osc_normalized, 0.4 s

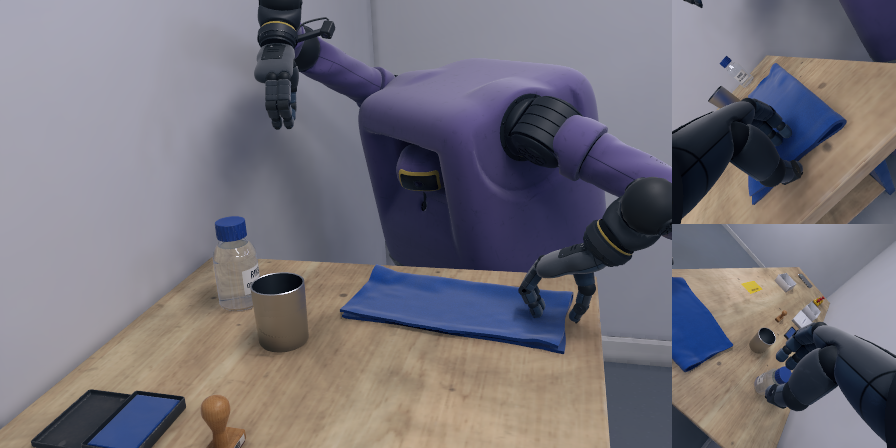R 530 133 282, 0 0 -100, 61 80 0, 34, tips 17 16 105, 26 65 106, 7 65 106. L 305 507 23, 4 -7 -100, -59 80 -8, 34, tips 17 -15 105, 26 -65 107, 7 -65 107. Camera 938 1148 478, -40 -85 -33, -89 45 -8

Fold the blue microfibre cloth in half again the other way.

[0.000, 0.000, 0.000, 0.000, 0.000, 0.000, 0.18, 0.000, 0.000, 0.000, 0.000, 0.000, 0.000, 0.000, 0.000, 0.000, 0.002, -0.001, -0.032, 0.000, 0.000, 0.000, 0.18, 0.000, 0.000, 0.000, 0.000, 0.000, 0.000, 0.000, 0.000, 0.000]
